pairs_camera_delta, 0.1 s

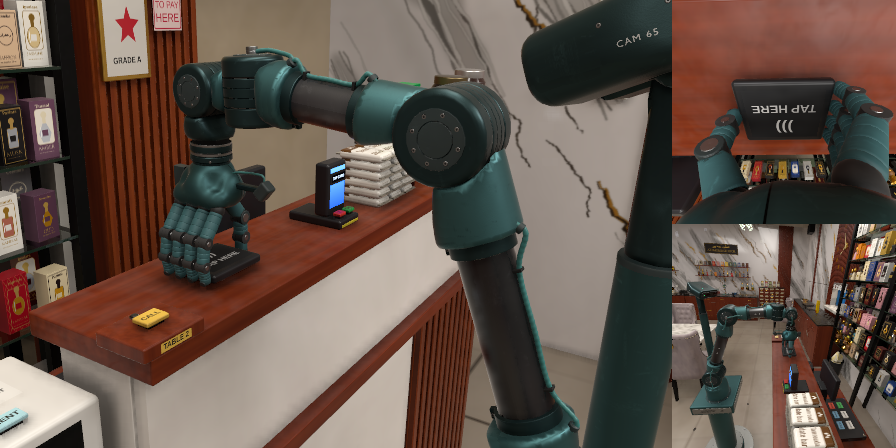R -182 47 965, -3 95 33, -51 27 -82, 105, tips 0 -62 145, 35 61 147, 12 61 147, -12 61 147, -35 61 147. Camera 386, 3 -95 -32

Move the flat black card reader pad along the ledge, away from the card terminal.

position x=-5 y=+9 z=-3 rotation rx=-0.2 ry=-0.1 rz=+0.1 grip=-15 thumb thumb_x=+0 thumb_y=+23 thumb_z=+1 index index_x=+0 index_y=-10 index_z=+1 middle middle_x=+0 middle_y=-10 middle_z=+1 ring ring_x=+0 ring_y=-9 ring_z=+1 little little_x=+0 little_y=-9 little_z=+1
